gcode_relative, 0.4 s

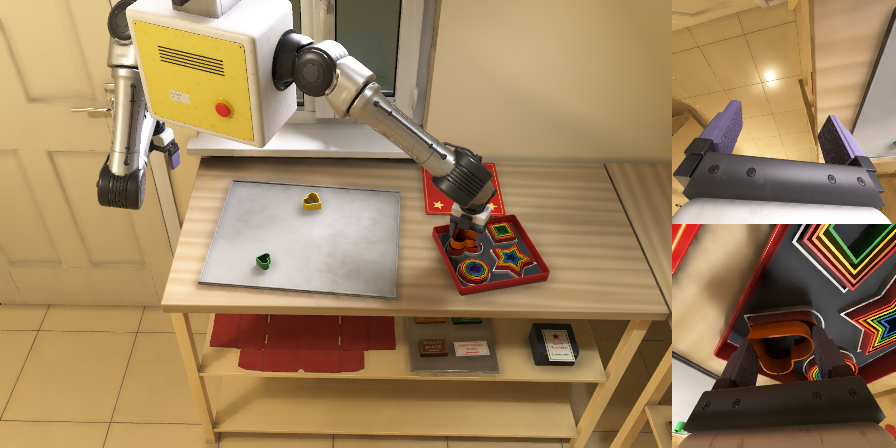R 264 -568 52, 0 0 -100, -13 -99 0, 66. L 111 324 148, 0 0 -100, 0 -100 0, 94. Base. Camera -1067 -747 1319, 66 29 -69, 40 -92 0

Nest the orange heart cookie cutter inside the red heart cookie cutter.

T1 G91 G1 X0.1 Y0.0 Z-8.2 A0.0 B0.0 C0.0 S62.9
